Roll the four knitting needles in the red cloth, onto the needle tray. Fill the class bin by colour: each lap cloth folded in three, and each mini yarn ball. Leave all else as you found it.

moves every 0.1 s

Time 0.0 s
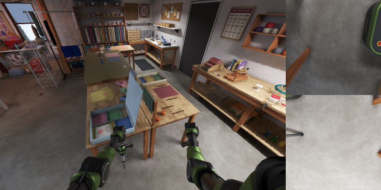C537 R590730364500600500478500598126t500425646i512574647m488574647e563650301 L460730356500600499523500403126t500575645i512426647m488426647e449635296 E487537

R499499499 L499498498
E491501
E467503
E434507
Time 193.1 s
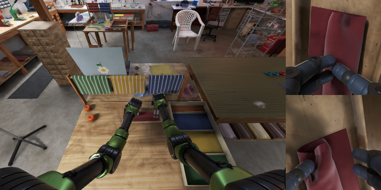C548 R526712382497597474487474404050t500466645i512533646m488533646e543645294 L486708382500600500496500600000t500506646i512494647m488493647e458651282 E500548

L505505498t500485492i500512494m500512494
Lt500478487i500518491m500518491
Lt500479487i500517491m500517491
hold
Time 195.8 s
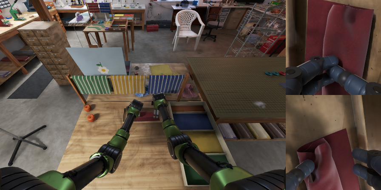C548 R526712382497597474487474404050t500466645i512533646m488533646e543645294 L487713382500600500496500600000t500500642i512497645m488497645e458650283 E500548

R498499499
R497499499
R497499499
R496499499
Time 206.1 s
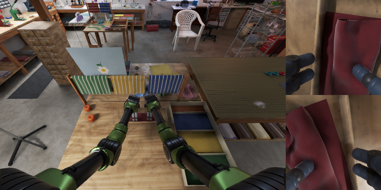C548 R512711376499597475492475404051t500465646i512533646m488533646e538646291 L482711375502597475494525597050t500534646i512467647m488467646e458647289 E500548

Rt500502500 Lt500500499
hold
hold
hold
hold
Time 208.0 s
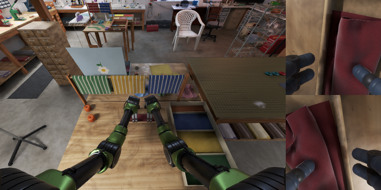C548 R512711373498597475492475404050t500466645i512533646m488533646e538648288 L482711373502597475494525597050t500535645i512467647m488467646e457649286 E500548

R500501491 L500500493
R500501491 L500499493t500499501
R500501491 L500499493
R500501491 L500499493
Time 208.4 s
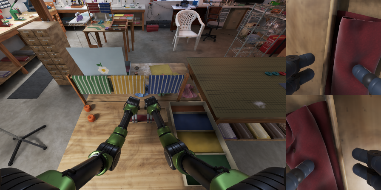C548 R512711371499597475492475404051t500465645i512533646m488533646e539649286 L482711371502597475494525597050t500534646i512467647m488467646e457650285 E500548

R500501492 L500500494
R500501493 L500500495
Rt500501500
hold
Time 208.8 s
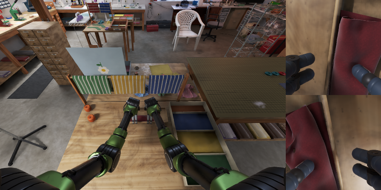C548 R512711369499597475492475404051t500465645i512533646m488533646e539650284 L482711369502597475494525597050t500534646i512467647m488467646e456651283 E500548

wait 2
Lt500500499
hold
R500499499 L500498499
R500497499t500500501 L500496499
R500494499 L500492499
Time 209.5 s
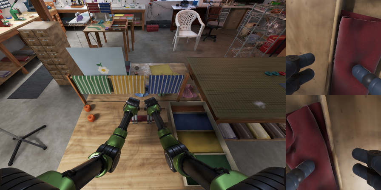C548 R512711369499597474492474404050t500466645i512533646m488533646e539650284 L482711369502597475494525597050t500534645i512467647m488467646e456651283 E500548

R500490499 L500489499
R502487500 L499487499
R504486500 L497486499
R512485499503502500500t500500499 L490485498502499500500
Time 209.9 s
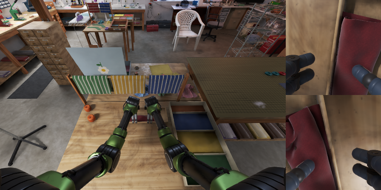C548 R512707369498597474492474404050t500466646i512533646m488533646e539650284 L482707369502597475494525597050t500534645i512467647m488467646e456651283 E500548

R521484497506503499500 L482484497505498500500
R530483495508504499500 L475484495508497501500
R534483494509504499500 L471484495510497501500
R536483495509504499500 L469484495510497501500
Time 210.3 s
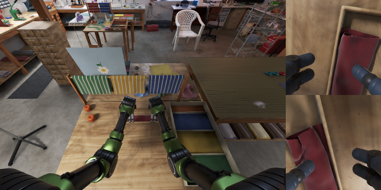C548 R521702368498598482488482402050t500466645i512533646m488533646e543654278 L474702368502598483491517598050t500534645i512467647m488467646e453654277 E500548

R536484496509504498500 L469485495509497501500
R536484497509505498500 L469485495509496501500
R536485497510505498500 L470485495509497501500
R532486497509504499500 L473486496509497501500
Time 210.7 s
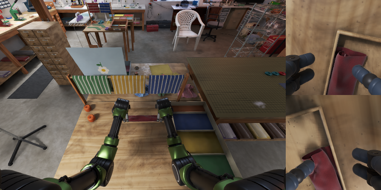C548 R533697368499600493482493402050t500466645i512533646m488533646e548657271 L464697367502600494487506599050t500534645i512467647m488467646e449657270 E500548

R526489497507503499500 L478489496507498501500
R517492497504502499500 L485492497505498501500
hold
hold
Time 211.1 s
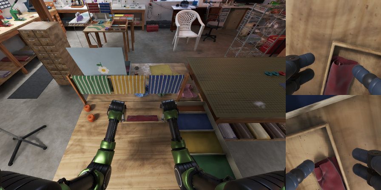C548 R540694368500600499480499402050t500466645i512533646m488533646e550658267 L458694367501600501485499599050t500534645i512467647m488467646e447658266 E500548

R501499500
L499500499
hold
R500499499501500500500 B499501500
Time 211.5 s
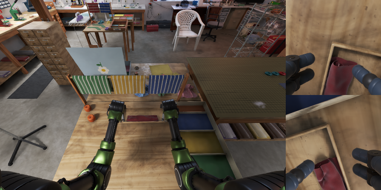C548 R540694368500600499479499402050t500466645i512533646m488533646e550658267 L458694367500600501485499599050t500534645i512467647m488467646e447658266 E500548

L500499499 B496509500
B490523500
B484537499
B479546499
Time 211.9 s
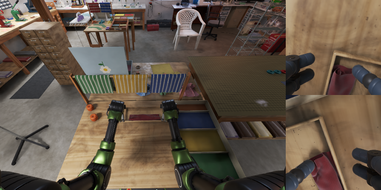C549 R538694367499600500480500402050t500466645i512533646m488533646e546658265 L456694366500600500485500599050t500534645i512467647m488467646e444658264 E500548

B478548500
B481542500
R503501500 B486531500
B492517500
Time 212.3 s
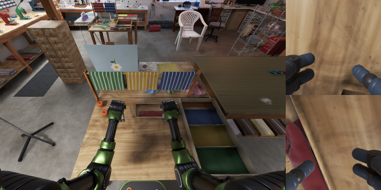C548 R542693368501600500479501402050t500466645i512533646m488533646e553658269 L459694368501600501485499599050t500534645i512467647m488467646e450658268 E500548

hold
hold
hold
hold
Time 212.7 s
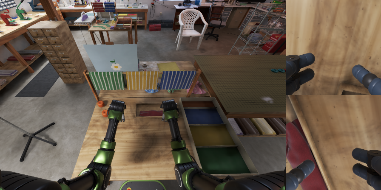C548 R540694367500600500479500402050t500466645i512533646m488533646e548658266 L457694367500600500485500599050t500534645i512467647m488467646e446658265 E500548

hold
hold
hold
hold
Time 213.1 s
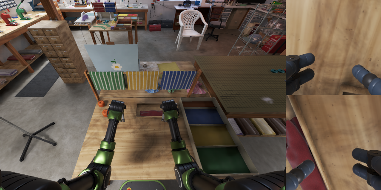C548 R541694368500600500479500402050t500466645i512533646m488533646e550658267 L458694367501600501485499599050t500534645i512467647m488467646e448658266 E500548

R501498500 L502498500
R498490504502499500500 L503490504502500500500
R494480509503499499500 L505480508503500500500
R489466516506498499500 L509465516506501501500
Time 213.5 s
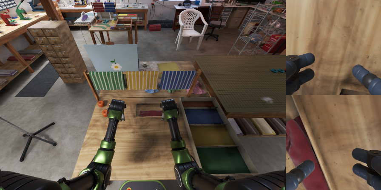C548 R539691369500600502480502402050t500466645i512533646m488533646e549658268 L458691368500600502485498599050t500534645i512467647m488467646e447658267 E500548

R485454522507497499500 L513454522508501501500
R484447525509497499500 L516447526509501501500
R483444527509496499500 L517444527509501501500
R482444528509496499500 L517443527509501502500
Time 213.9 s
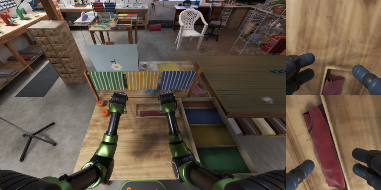C548 R534675377501599511484511402050t500466645i512533646m488533646e547655275 L463675377499599512486488598050t500534645i512467647m488467646e450655274 E500548

R483444528509496499500 L516444527509501502500
R483445529509497498500 L516445528509501501500
R484446529510497498500 L516446529509502501500
R484448533510497499500 L516447532510502501500
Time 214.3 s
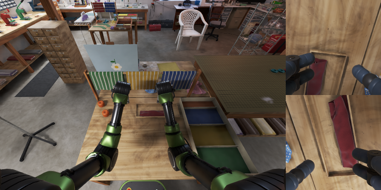C548 R529657387503598521488521403050t500466645i512533646m488533646e543650286 L469657387498598522488478597050t500534645i512467647m488467646e454650285 E500548

R485450536510497499500 L515449535510502501500
R485453540510497499500 L515452539510502501500
R485455542510497499500 L515455542510502501500
R485458544510498499500 L515457545511502501500
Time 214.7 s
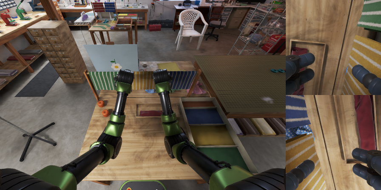C548 R523641401503595532492532406050t500466645i512533646m488533646e539642297 L474640400497595532491467594050t500534645i512467647m488467646e458642296 E500548

R485460544510498499500 L515460545511502501500
R487466538509498500500 L513466539509501501500
R490473529508499500500 L510473530507501500500
R494483517 L505483518505501500500
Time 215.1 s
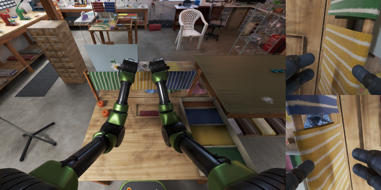C548 R519629415503591541494541409050t500466645i512533646m488533646e536634306 L478629414497591542492458590050t500534645i512467647m488467646e462634305 E500548

hold
L500497501
hold
hold
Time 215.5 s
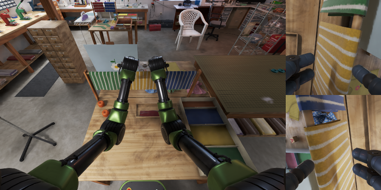C548 R518627417503590543494543410050t500466645i512533646m488533646e535632307 L479627416497590544493456589050t500534645i512467647m488467646e462632306 E500548

hold
R500498506501499500500 L500498506
R500496514 L500496515
R500494526 L499494527501500500500
